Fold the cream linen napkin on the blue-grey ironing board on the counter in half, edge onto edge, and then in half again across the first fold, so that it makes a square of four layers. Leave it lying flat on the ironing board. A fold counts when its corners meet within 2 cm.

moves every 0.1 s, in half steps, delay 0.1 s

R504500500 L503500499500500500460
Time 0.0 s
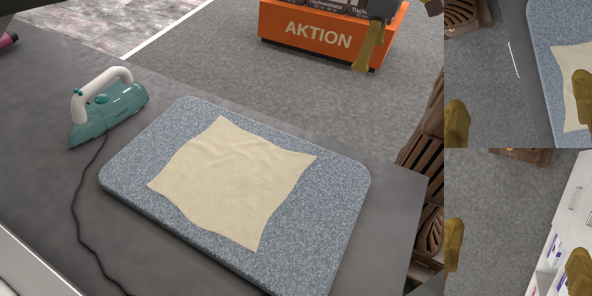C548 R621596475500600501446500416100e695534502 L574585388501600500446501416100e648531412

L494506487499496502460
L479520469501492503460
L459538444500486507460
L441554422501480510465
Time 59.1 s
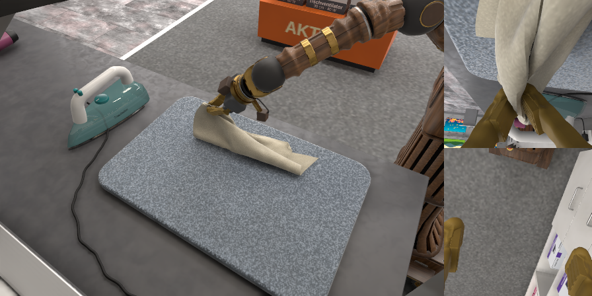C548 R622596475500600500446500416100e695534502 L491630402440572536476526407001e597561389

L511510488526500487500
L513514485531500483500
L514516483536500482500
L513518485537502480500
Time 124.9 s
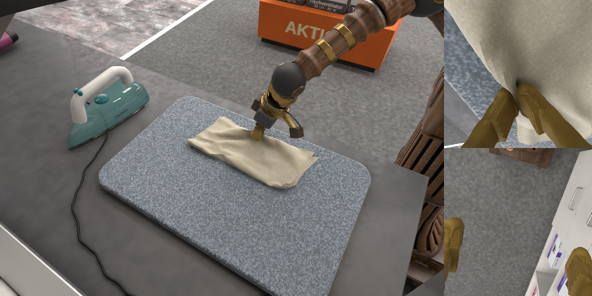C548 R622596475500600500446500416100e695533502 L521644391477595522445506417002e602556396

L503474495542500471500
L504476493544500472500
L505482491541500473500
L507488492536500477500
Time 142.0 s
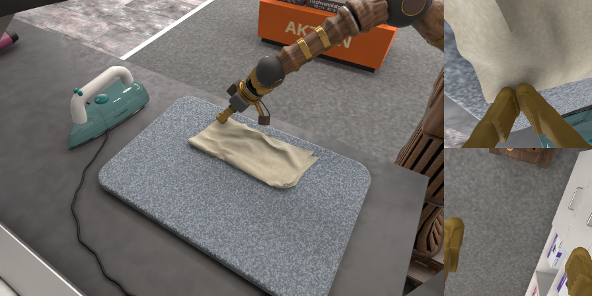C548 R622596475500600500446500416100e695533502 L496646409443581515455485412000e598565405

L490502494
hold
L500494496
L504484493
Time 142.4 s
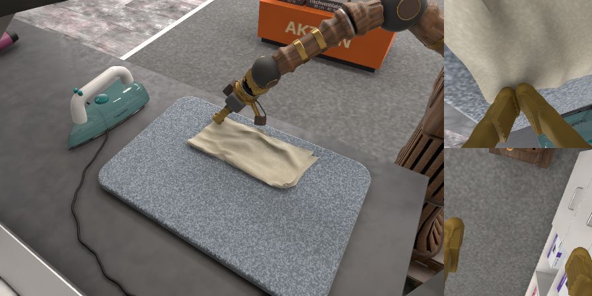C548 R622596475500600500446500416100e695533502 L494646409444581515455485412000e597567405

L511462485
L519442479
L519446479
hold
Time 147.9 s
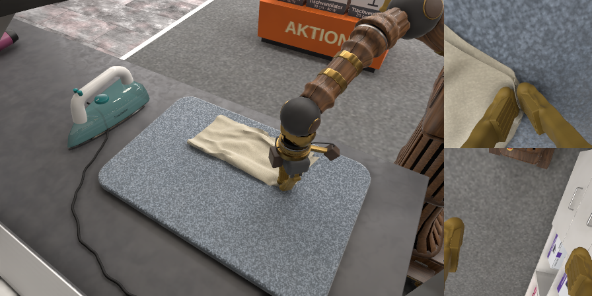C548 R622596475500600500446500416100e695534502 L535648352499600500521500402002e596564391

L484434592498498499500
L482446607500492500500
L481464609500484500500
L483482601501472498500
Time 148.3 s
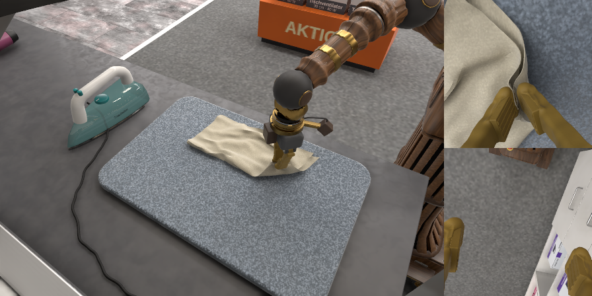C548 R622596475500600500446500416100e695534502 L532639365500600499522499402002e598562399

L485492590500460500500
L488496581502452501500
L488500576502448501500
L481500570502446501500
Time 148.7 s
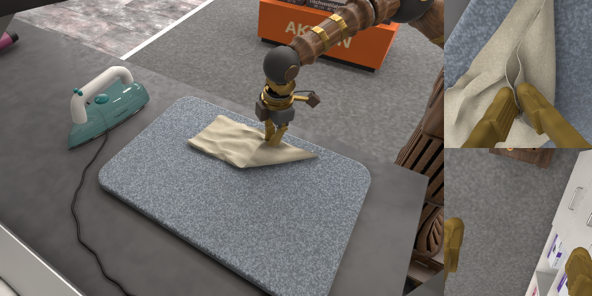C548 R622596475500600500446500416100e695534502 L529637379501600499539499408002e600564407

L470500564500446500500
L459500555500446500500
L451500545502446501500
L447500536502448504500
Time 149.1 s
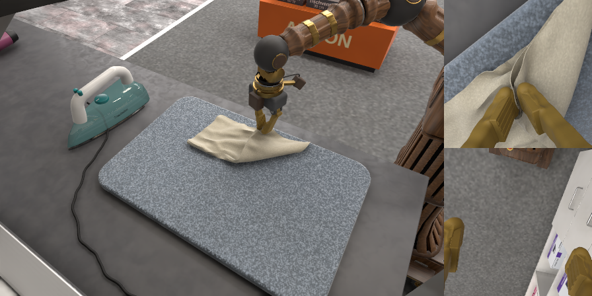C548 R622596475500600500446500416100e695534502 L525637390501600499563499422002e598568411

L445500528503448506500
L447500520504450514500
L453500514504456521500
L468498507503468518500
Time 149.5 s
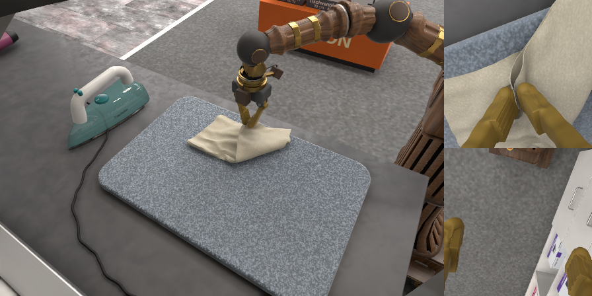C548 R622596475500600500446500416100e695534502 L515637395499600500582501442002e593576407

hold
hold
hold
hold
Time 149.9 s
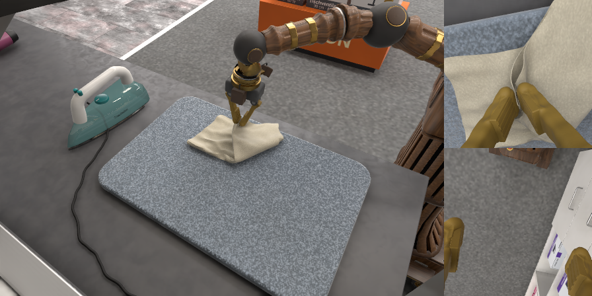C548 R622596475500600500446500416100e695534502 L510637396491600501589508454002e593577406

L510500499501500503500
hold
hold
hold
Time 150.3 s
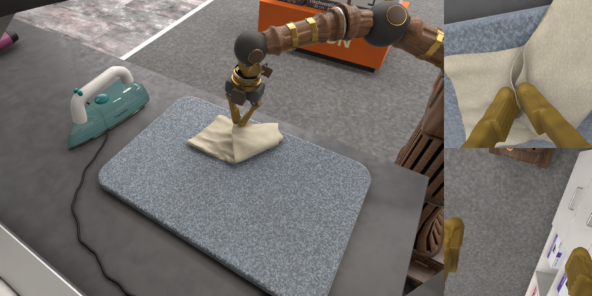C548 R622596475500600500446500416100e695534502 L510637396490600501589509454002e593577407

hold
L491498499502486508500
L473500498506474517500
L457502494508462526500
L450504490511460529500
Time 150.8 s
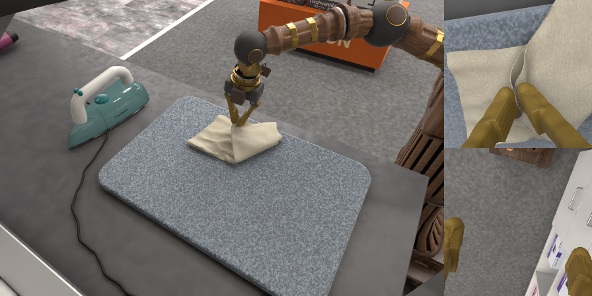C548 R622596475500600500446500416100e695534502 L508637396487599501590512459002e593577406

L448508486511458532500e479554485
L447514483513458533500e479556485
L446520478513460533500
L448522474515460534500
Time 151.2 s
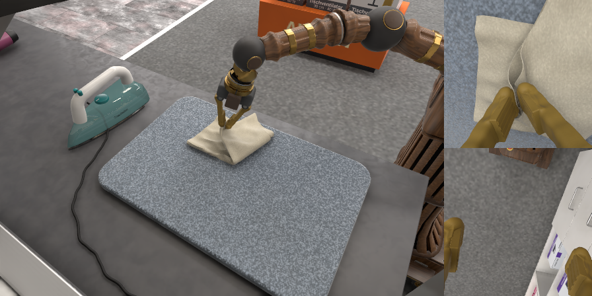C548 R622596475500600500446500416100e695533502 L499639395472596502594528480002e592580406

L454520468515462530500
L462516469514466527500
L472510472511472520500
L482504476509480517500
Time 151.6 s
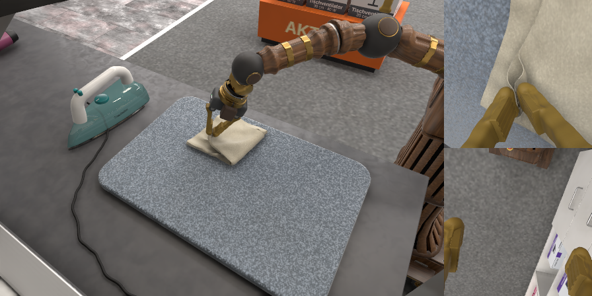C548 R622596475500600500446500416100e695533502 L490642391457590502590543502002e590583404

L493500484506488510500
hold
L507498495
hold
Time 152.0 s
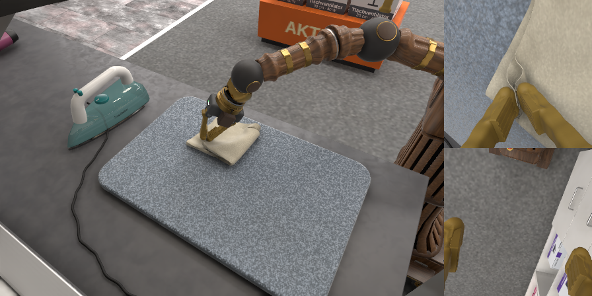C548 R622596475500600500446500416100e695533502 L486643388451587501587548511002e590584403

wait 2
L505498491500498504500
L502496485500498507500
L500498484
hold
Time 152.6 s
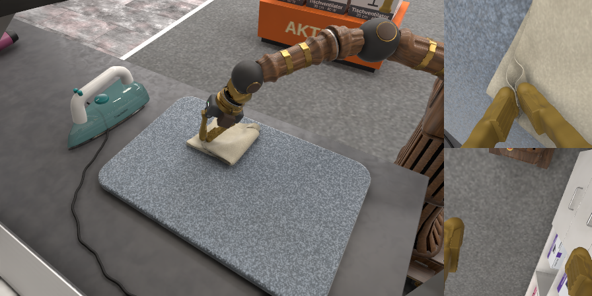C548 R622596475500600500446500416100e695533502 L486643388450587501586550512002e589584403

hold
hold
hold
L511496497
L511496497500500500512
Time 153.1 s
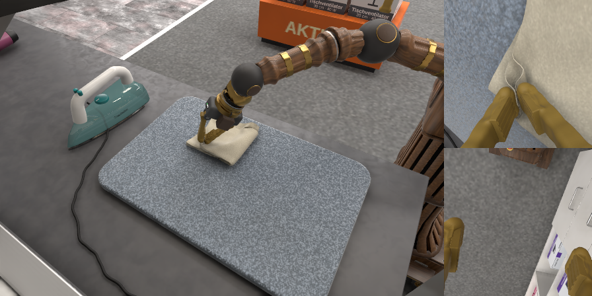C548 R622596475500600500446500416100e695533502 L485643386449586501585551512002e589584402

hold
hold
hold
L504492498501500505510
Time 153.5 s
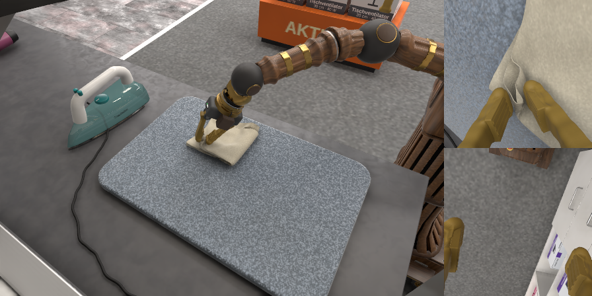C548 R622596475500600500446500416100e695533502 L485643386449586501585551512014e589584402

L490480497501500514500
L480474495501500522500
L474478492500500523500
L478490490500500521500
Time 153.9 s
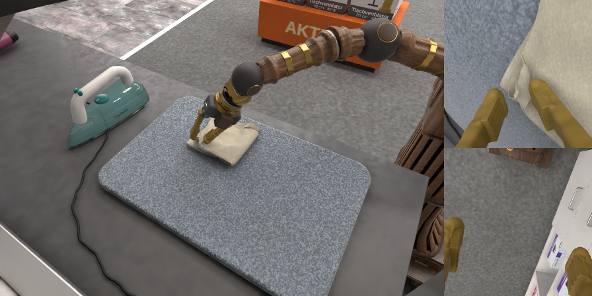C548 R622596475500600500446500416100e695533502 L482641386443582501582556512024e589584402

L483502490501500519500
L491512492501500514500
L497518494
L503516495
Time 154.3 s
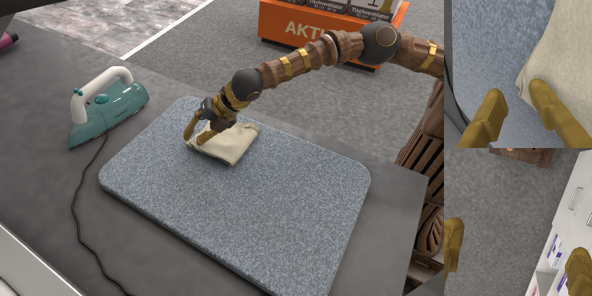C548 R622596475500600500446500416100e695533502 L478641385436577501577563512024e589585401

hold
L511496497
L511478497
L518460497
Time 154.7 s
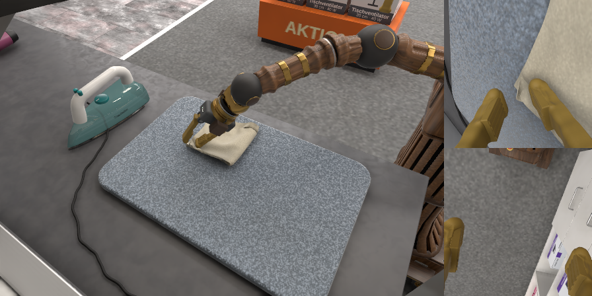C548 R622596475500600500446500416100e695533502 L477643385436576501576564512024e588586400

L530440496
L536438498
L532454497
L522474499
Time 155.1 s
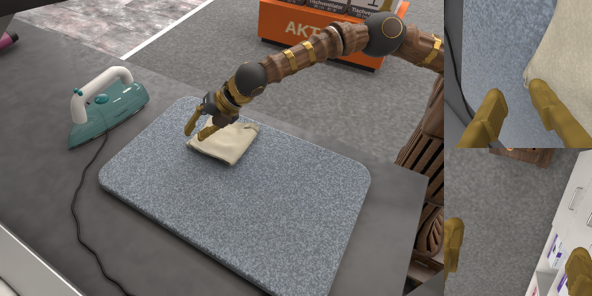C548 R622596475500600500446500416100e695534502 L480635385435576501576564512024e590580402

hold
hold
hold
hold
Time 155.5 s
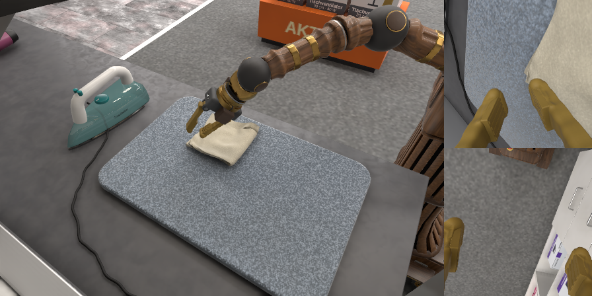C548 R622596475500600500446500416100e695534502 L481634385435576501576564512024e592577403

L521502508500498493476
L536504518501498482500
L555508537503494471500
L568512546503492463500e491544520
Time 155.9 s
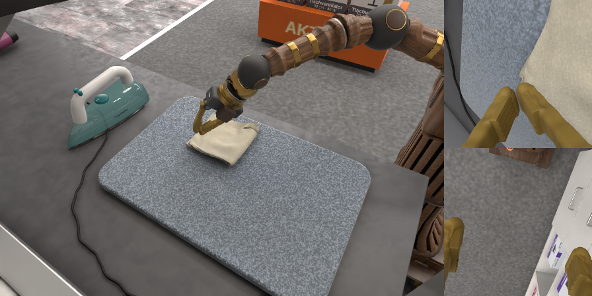C548 R622596475500600500446500416100e695534502 L483634387439579501579560513000e592577404

L577516554504490456500e490546517
L581522556505490452500e485554505
L575536550505492455500e479560492
L563550539504492461500e473570482
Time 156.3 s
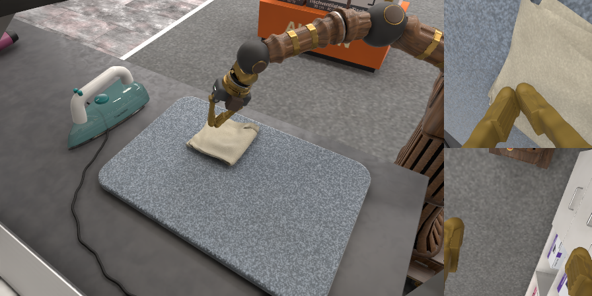C548 R622596475500600500446500416100e695534502 L493637396458591500589541518000e593578409

L545554526503496471500
L530548515
L519534507
L514522504
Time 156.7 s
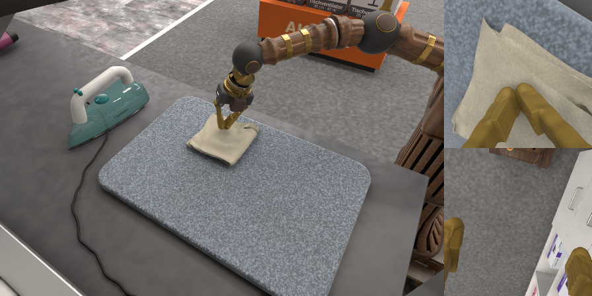C548 R622596475500600500446500416100e695534502 L499645400472596500594527520000e592583410

L512510500502500501500
hold
L515500495
L518500492
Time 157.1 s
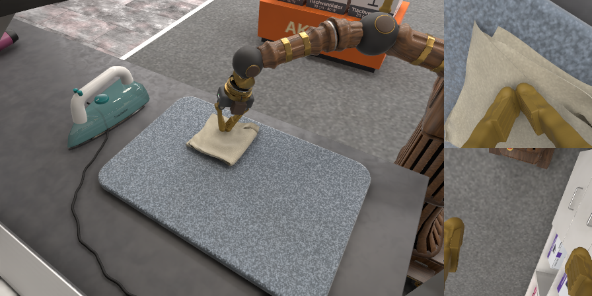C548 R622596475500600500446500416100e695534502 L499647400472596501594527521000e592584410

L523500488
L526500487
hold
L516498493
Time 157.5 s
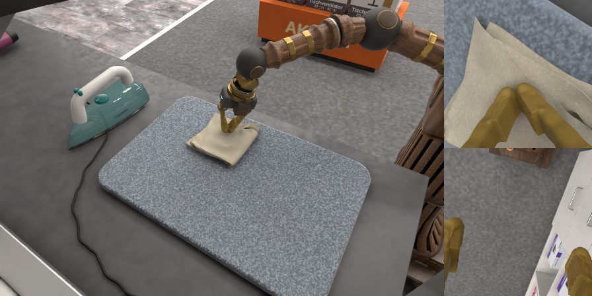C548 R622596475500600500446500416100e695534502 L501647399472596501594527521000e593582412

L509488496
L509474496
L515448495
L522430494
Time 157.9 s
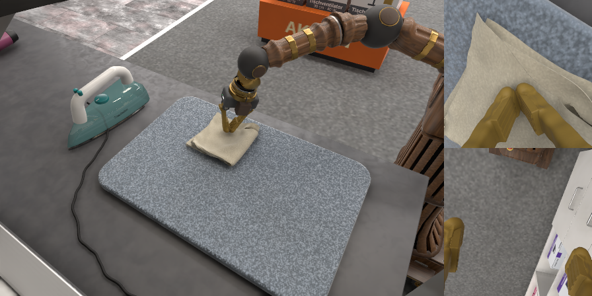C548 R622596475500600500446500416100e695534502 L502645398472596501594527521000e594581412

L522438494
hold
hold
hold
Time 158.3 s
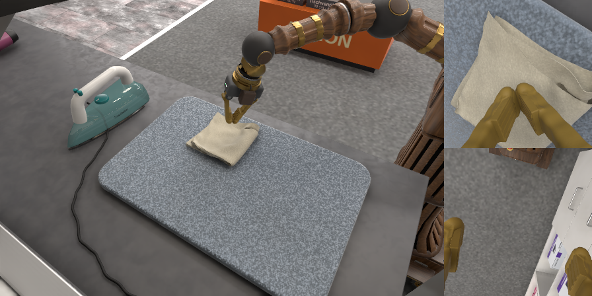C548 R622596475500600500446500416100e695534502 L504637398472596501594527521000e596575413

hold
hold
L524496498499504495500
L543496497496510486500
L568496495495518476500e492520502
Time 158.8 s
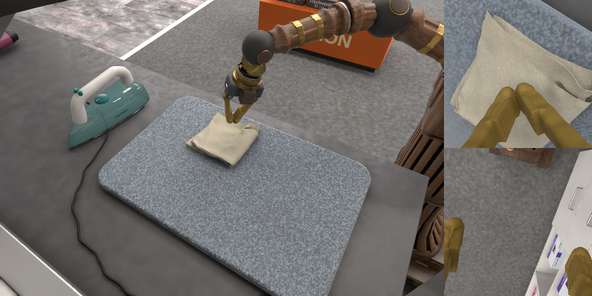C548 R622596475500600500446500416100e695534502 L505637398474596501595526520000e596575413

L582500494495522469500
L574516492495524469500
L558532492494520471500
L539544493496514479500
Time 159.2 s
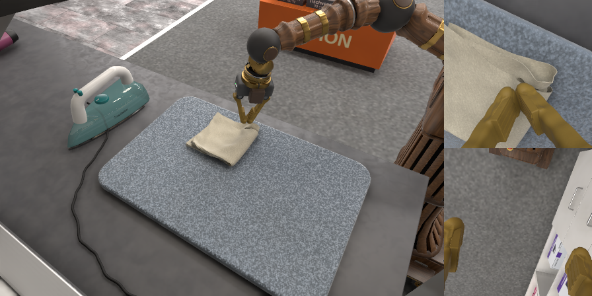C548 R622596475500600500446500416100e695533502 L515637397487599500599513508000e598573415

L526546492
L518542492
L516536493
L512528495
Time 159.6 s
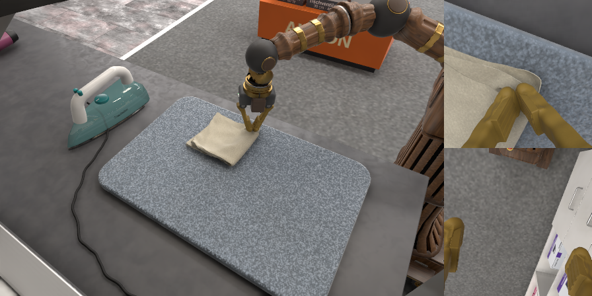C548 R622596475500600500446500416100e695533502 L518644396495600499600505504000e597576415

L508518498
hold
L505498499
L506478497
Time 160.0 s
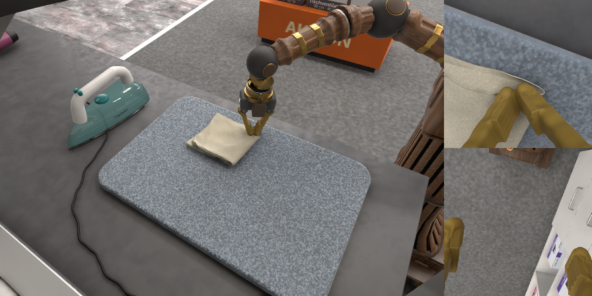C548 R622596475500600500446500416100e695533502 L519647396495600499600505504000e596577416

L502456492
L489444475
L475446455
L465472436
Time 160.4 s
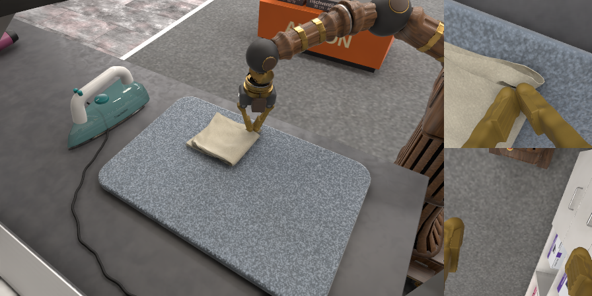C548 R622596475500600500446500416100e695533502 L518641394495600499600505504000e597575415

L464502431
L476528442
L489540459
L501540478
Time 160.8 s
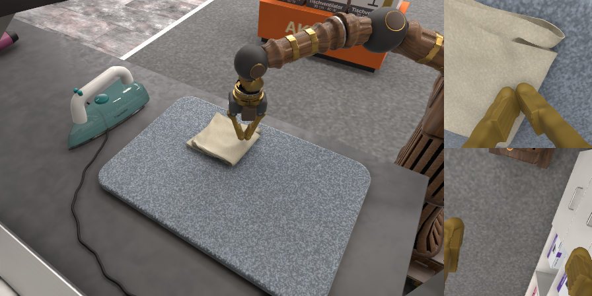C548 R622596475500600500446500416100e695533502 L512641385495600499600505504000e591579403

L509536489
L510526494
hold
L510498499
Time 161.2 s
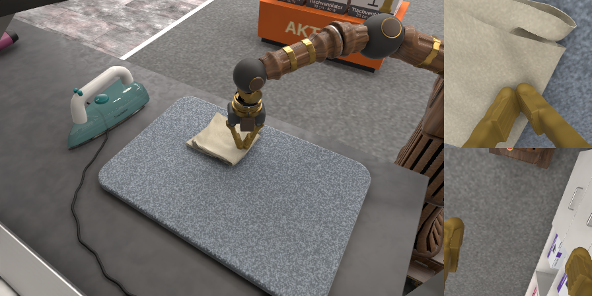C548 R622596475500600500446500416100e695533502 L511647383495600499600505504000e590581402

L510478499
L517448498e493510489
L522426499e498498492
L522434499
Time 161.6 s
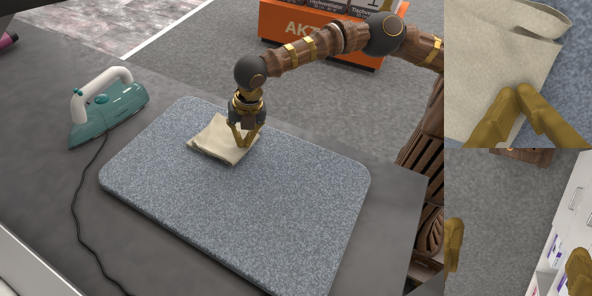C548 R622596475500600500446500416100e695533502 L512643383495600499600505504000e590580402

L518458501
hold
hold
hold
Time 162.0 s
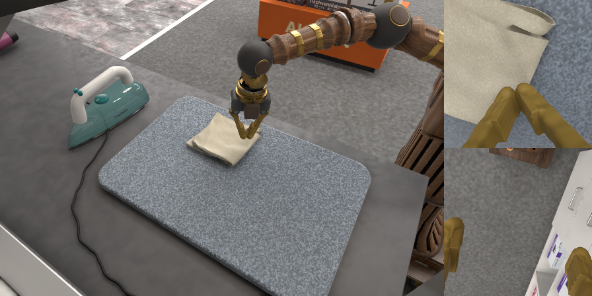C548 R622596475500600500446500416100e695533502 L513637383495600499600505504000e592576403

hold
L488498500501498510500
L469500501502498520500
L445498503503496534500
L428498505504494544500
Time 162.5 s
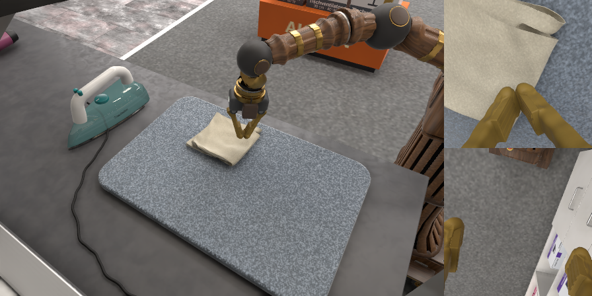C548 R622596475500600500446500416100e695533502 L510636383489599499599511505000e592576403

L416496505506492550500
L409496505506490554500
L407496504506490554500
L409496505505490556500
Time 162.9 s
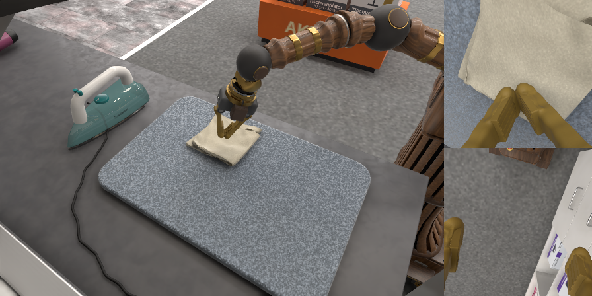C548 R622596475500600500446500416100e695533502 L497636384466594501594534509000e592577402

L412504504505490556500
L418512501504492553500
L437526498504494541500
L458534497503496527500
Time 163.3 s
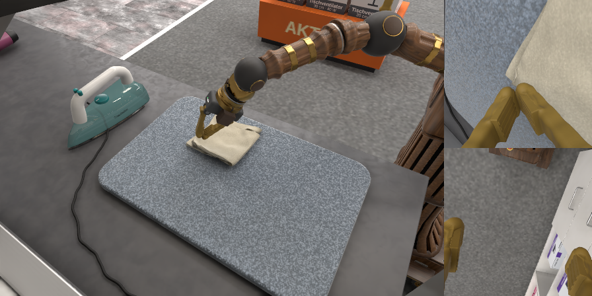C548 R622596475500600500446500416100e695533502 L482638385442581500580558514000e590580402

L480536495
L493534496
L503526495
L507518495
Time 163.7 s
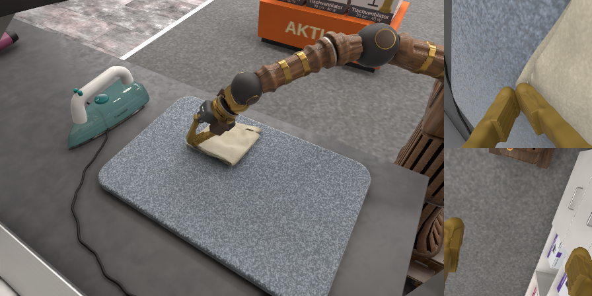C548 R622596475500600500446500416100e695533502 L477643385435576500575564516000e588586400

hold
L511496497
L511478497
L513460498
